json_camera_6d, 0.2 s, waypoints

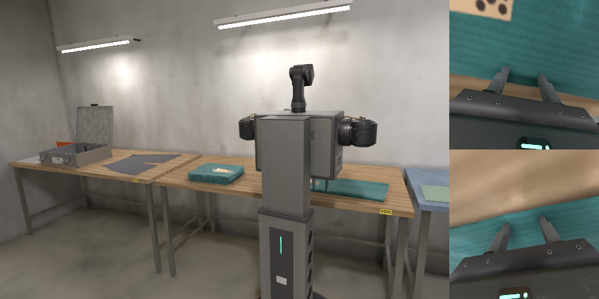R 677 181 1840, 6 97 23, 83 8 -55, 59. L 556 226 1664, 6 97 23, 83 8 -55, 61. Base. Camera 646, -6 -97 -23
{"right": {"position": [0.677, 0.181, 1.840], "rotation": [0.556, -0.225, 0.800, 0.829, 0.079, -0.553], "gripper": 0.059}, "left": {"position": [0.556, 0.226, 1.664], "rotation": [0.553, -0.222, 0.803, 0.831, 0.077, -0.551], "gripper": 0.061}, "base": [0.000, 0.000, 0.000]}

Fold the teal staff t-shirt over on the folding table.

{"right": {"position": [0.677, 0.184, 1.841], "rotation": [0.552, -0.220, 0.804, 0.832, 0.077, -0.550], "gripper": 0.058}, "left": {"position": [0.556, 0.228, 1.665], "rotation": [0.550, -0.222, 0.805, 0.833, 0.070, -0.549], "gripper": 0.061}, "base": [0.000, 0.000, -0.001]}
